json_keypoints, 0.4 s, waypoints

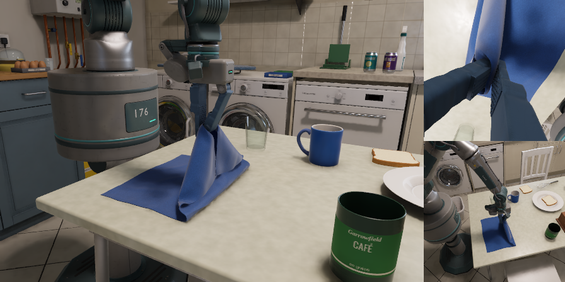R 503 -190 124, 0 0 -100, -100 -5 0, 2. Camera 852 -750 294, -49 83 -28, 86 51 1
{"arm": {"points": [502.3, -189.3, 243.6, 513.7, -189.1, 123.7, 491.5, -190.2, 123.6]}}

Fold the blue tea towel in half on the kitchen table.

{"arm": {"points": [467.0, -188.8, 223.3, 477.1, -188.7, 103.3, 457.2, -189.8, 103.3]}}
